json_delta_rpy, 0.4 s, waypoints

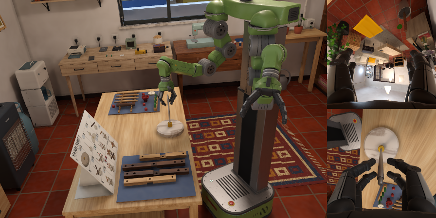R 446 -176 199, 0 0 -100, 99 -13 0, 24, tips 18 -20 147, 18 20 146, -18 20 147, -18 -20 147. L 394 575 470, 54 47 -70, -65 76 0, 126, tips 18 74 147, 18 -74 147, -18 -74 147, -18 74 147. Base. Camera 1060 1239 1032, -33 -80 -50, -91 42 -7

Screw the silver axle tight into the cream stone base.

{"right": {"position": {"x": 13.9, "y": 5.8, "z": 0.4}, "rotation": {"roll": 0.0, "pitch": 0.2, "yaw": 51.8}, "thumb": {"thumb_x": 0.0, "thumb_y": 0.1, "thumb_z": 0.0}, "index": {"index_x": 0.0, "index_y": 0.6, "index_z": 0.1}, "middle": {"middle_x": 0.0, "middle_y": 0.1, "middle_z": 0.0}, "ring": {"ring_x": 0.0, "ring_y": -0.3, "ring_z": 0.1}}, "left": {"position": {"x": 0.0, "y": 0.1, "z": -0.1}}, "base": {"forward": 0.1, "left": 0.0, "turn_left": 0.0}}
